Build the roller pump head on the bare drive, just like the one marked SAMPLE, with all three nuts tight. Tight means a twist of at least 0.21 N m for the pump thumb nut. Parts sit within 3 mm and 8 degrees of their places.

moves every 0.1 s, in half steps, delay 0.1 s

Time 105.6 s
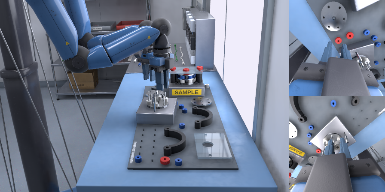C521 R512600535499600500432499427021e438560516 L498609586500600499572499430028e423565612

R501534503
hold
hold
R500500500
hold
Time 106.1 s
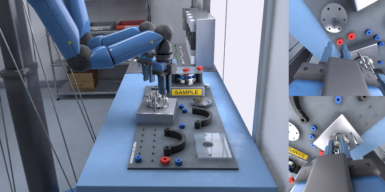C521 R512606536500600500431500428021e437560515 L498609586500600499571500430028e424565612

hold
L502500501
hold
hold
R497508501 L499498502
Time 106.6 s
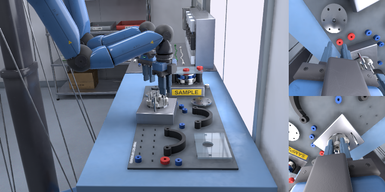C521 R513606536500600500431500428021e437560516 L498609586500600499571500430028e424565612

R496516503
R499524502
R500530500
R500538500
R500540500
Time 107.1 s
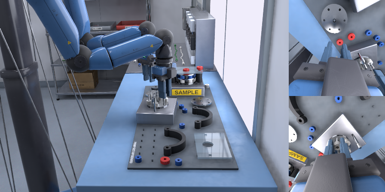C521 R512612537499600500431500428021e436561515 L498609586500600499571500430028e424565612

R499534502
R499524502
hold
R498502499
hold
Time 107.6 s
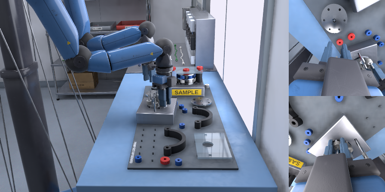C521 R512619537500600500431500428021e436561515 L498609586500600499571500430028e424565612

hold
R500500500500500500514
R500500500500500500507
hold
hold
hold
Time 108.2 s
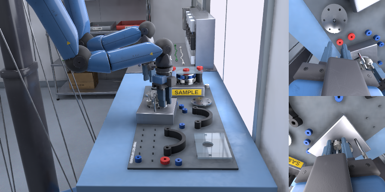C521 R512619537500600500431500428028e436561515 L498609586500600499571500430028e424565612

hold
R500488500 L509496504500504500504
R500468500 L525486512500510500500
R498444495501494498500 L549474522500516500500
R495422482499486493500 L571464533500524500500
R492414462499472484500 L583458539502528501500
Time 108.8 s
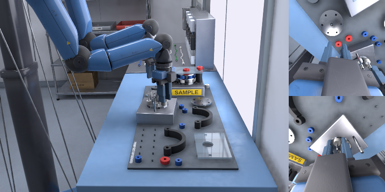C521 R512610536501600500433501425028e434561515 L506605590500600499564499423028e433564610

R486416446496458476500 L587456541502530501500
R484420438494450472500 L585454540500530500500
R483422434490448471500 L583452539501530498500
R483424434488450470500 L585454540501530498500
R483424434484450470500 L588454543501530498500
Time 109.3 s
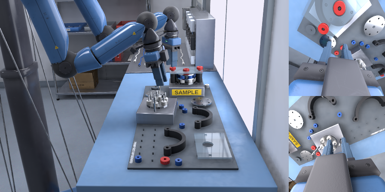C521 R509587520526597501471509405028e421565509 L529593601499600500539500408032e456555610

R486432442484456474500 L588454543500530500500
R490448457486468480500 L587454541500530500500
R495468473490480488500 L588454539501530498500
R497486487496492496500 L588454539501530498500
L588454539501528498500
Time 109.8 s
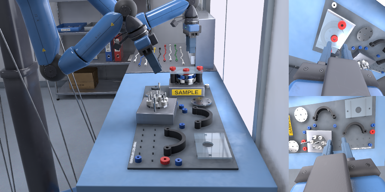C521 R506573509543590501502500400028e415566507 L554580612499600500511500401032e479538614

L587452541501528498500
L574458534500526500500
L558468526500520500500
L535482515501512498500
L513492506
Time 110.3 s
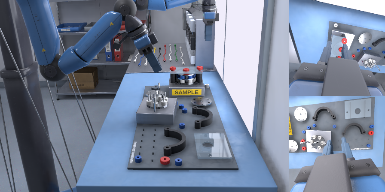C521 R506573508543590501502500400028e415566507 L574570622498600500488500401032e495516618

L502498501
hold
hold
hold
hold
L498500499
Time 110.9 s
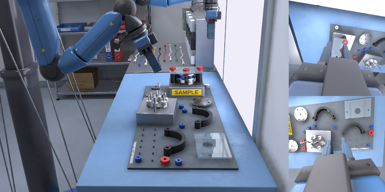C521 R506573508543590501502500400028e415566507 L574570622499600500487500401032e495515618

hold
hold
hold
R500502500 L500502500
R500510500e500510500 L500510500e499512502
R500520500e500522500 L500520500e499524502
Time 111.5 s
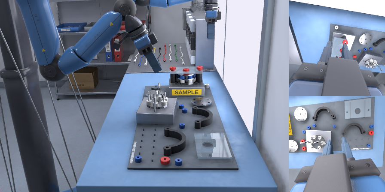C521 R506574508543590501502500400028e415566507 L574570622499600500487500401032e495517618

R500530500e500534500 L498530499e499534502
R500540500e498538499 L500538500e499540502
R500550500e494542499 L500548500e499544502
R500550500e494542499 L500550500e499542502
R499542502e497540501 L500544500e499542502
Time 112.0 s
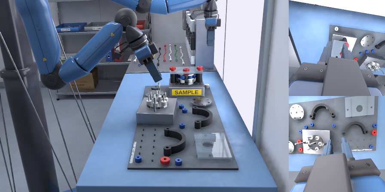C521 R506585508543590501502500400028e414577507 L574581622499600500487500401032e495527618

R499538502e500540500 L500538500e499540502
R500538500e500540500 L500538500e499542502
R498540499e500540500 L500540500e499542502
R500542500e498542499 L500542500e499542502
R500540500e500542500 L500540500e500542500
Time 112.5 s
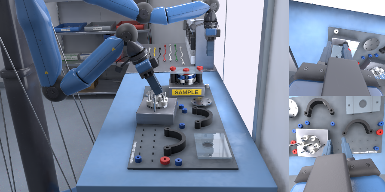C521 R506596508543590501502500400028e414588507 L574593622499600500488500401032e495539618

R500538500e500542500 L500538500e500542500
R500540500e500540500 L500540500e500542500
R500540500e500540500 L500540500e499542502
R498540499e500540500 L500540500e499542502
R498540499e500542500 L500540500e499542502
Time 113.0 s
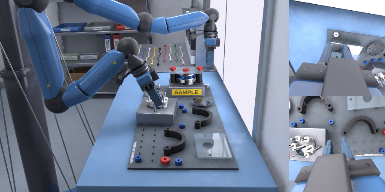C521 R506608508543590501502500400028e414600507 L574604622499600500488500401032e495550618

R500542500e500542500 L500540500e499544502
R500542500e500542500 L500542500e499544502
R500542500e500542500 L498542499e499544502
R500540500e500542500 L498540499e499542502
R500532500e504540500 L500532500e500540500
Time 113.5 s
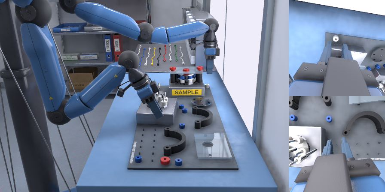C521 R506621508543590501502500400028e414611507 L574617622499600500488500401032e495562618

R500522500e509536500 L500522500e500536500
R500512500e504520500 L500512500e500520500
hold
hold
hold
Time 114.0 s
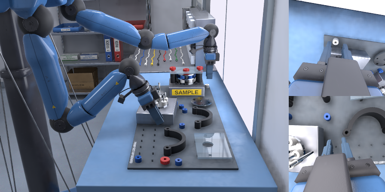C521 R506624508543590501502500400028e415616507 L574620622499600500488500401032e495566618

hold
hold
L499516502
L498534504498500499500
L497544505
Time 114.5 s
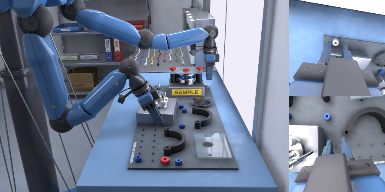C521 R506624508543590501502500400028e415616507 L574624622499600500487500401032e495567619

L500544504
L501540503
L500532500
L498518499
hold
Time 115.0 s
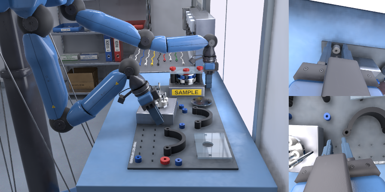C521 R506624508543590501502500400028e415616507 L574633623500600500488499401032e495567619

L500500500
L500500500500500500483
hold
hold
hold
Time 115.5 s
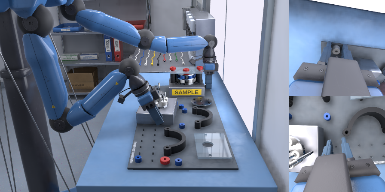C521 R506624508543590501502500400028e415616507 L574634623500600500488500401023e495567619

hold
hold
hold
L500498500500500500492
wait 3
R498496499 L500498500
R498490499e500490500 L500490500e502486501
R500478500e498478499 L500478500e502474501
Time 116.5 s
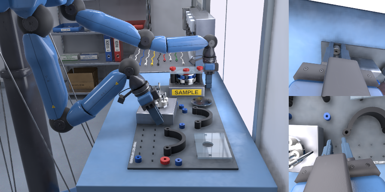C521 R506623508543590501502500400028e415615507 L574633623499600500488499401021e495565619

R499468502e498468499 L498468499e502464501
R499460502e500460500 L498460499e500460500
R498452499e503458499 L498450499e500458500
R500446500e506456501 L497446501e500460500
R500450500e504456500 L497450501e500458500
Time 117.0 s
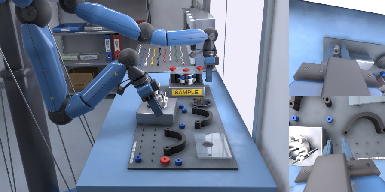C521 R506612508543590501502500400028e416604507 L574622623499600500487499401021e495555619

R500452500e503456499 L500452500e502454501
R498456499e500458500 L500454500e502454501
R500456500e500458500 L500456500e502456501
R500456500e500458500 L500456500e502456501
R500458500e500458500 L500456500e502456501
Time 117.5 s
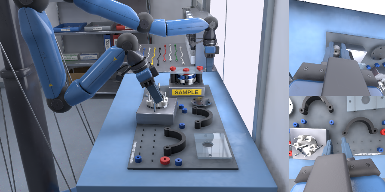C521 R506599508543590501502500400028e416592507 L574609623499600500488499401021e495543619

R500458500e500458500 L500456500e500456500
R500458500e500458500 L498458499e500456500
R498458499e498458499 L498458499e500456500
R498456499e498458499 L500458500e500456500
R500456500e500458500 L500456500e502456501
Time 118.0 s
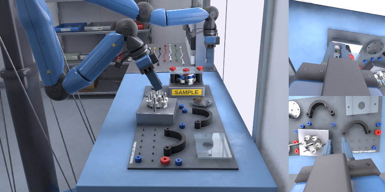C521 R506586508543590501502500400028e416580507 L574596623499600500488499401021e495531619

R500458500e500458500 L499458502e502456501
R500458500e500458500 L499458502e500458500
R499458502e500458500 L500456500e500458500
R499462502e496458500 L498462499e502456501
R498472499e489460499 L498472499e503454499
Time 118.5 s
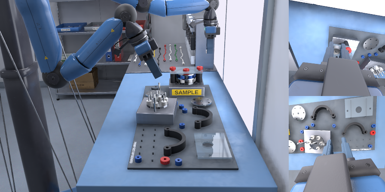C521 R506576509543590501502500400028e416569507 L574586623500600500488499401021e495519619

R498482499e493474501 L500482500e502468501
hold
L500498500
hold
hold
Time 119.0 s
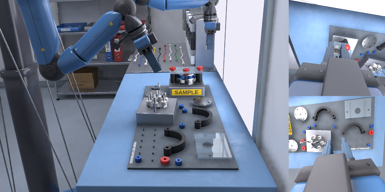C521 R506573508543590501502500400028e415565507 L574583623500600500488500401021e495516619

hold
L485500486500488500500
L466504470500472500500
L445510453499454502500
L430512439499440502500
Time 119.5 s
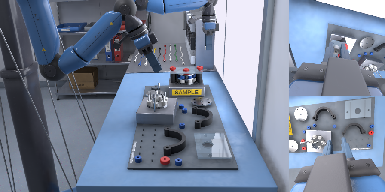C521 R506573509543590501502500400028e415565507 L569584618500600499502499400021e488527616

L423514431502434501500
L424514429501432503500
L425514430499432502500
L425516430499432502500
L424516429499432502500
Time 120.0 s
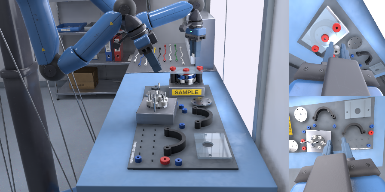C521 R506573508543590501502500400028e415565507 L549587600500600500560500420021e470546608

L425514430499432502500
L425512430500432500500
L423512431500434500500
L423512431499434502500
L424512432499432502500
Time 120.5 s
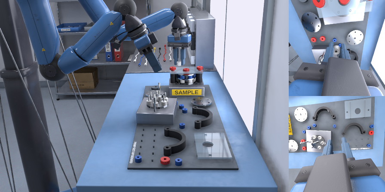C521 R506573508543590501502500400028e415565507 L529591580500600499596500472021e454555602

L426514432500432500500
L426516432500432500500
L427516431499432502500
L427516431499432502500
L430520434499434502500
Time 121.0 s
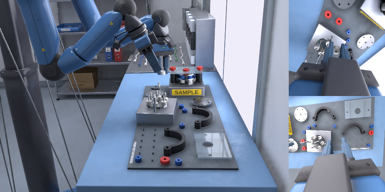C521 R506573508543590501502500400028e415565507 L509595561500600500593500536021e441560599

L438526440500442500500
L461534461500464500500
L485540486499486502500
L498526499
hold
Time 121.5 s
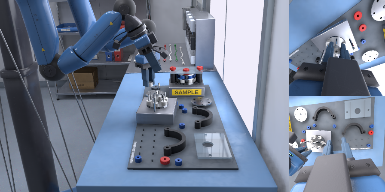C521 R506573508543590501502500400028e415565507 L498604551499600500575500566021e435561599

L499500502
hold
hold
hold
hold
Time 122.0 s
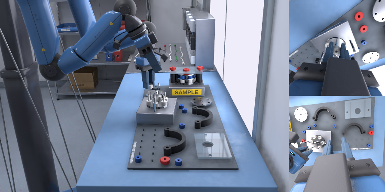C521 R506573508543590501502500400028e415565507 L498604551500600500575501566021e435562599

L501498498
hold
hold
hold
L500510500
L502520501
